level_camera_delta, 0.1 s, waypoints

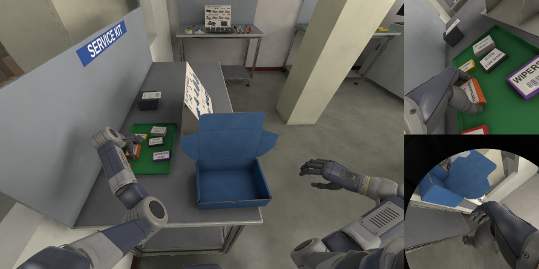R 395 537 305, -29 87 40, -69 -48 53, 44, tips 15 18 125, 21 76 126, 4 77 126, -13 77 122, -27 79 109. L -326 604 493, 0 100 1, 8 1 -100, 70, tips 15 -7 127, 21 -91 128, 4 -92 126, -13 -94 122, -27 -92 108. Base. Camera 1475, 0 71 71, 100 0 0

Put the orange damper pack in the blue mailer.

R500500500499501500499t500500500i500500500m500499500r500499500l500500500 L500501500500501500483t500494500i500503499m500500500r500501500l500498500 B500500500
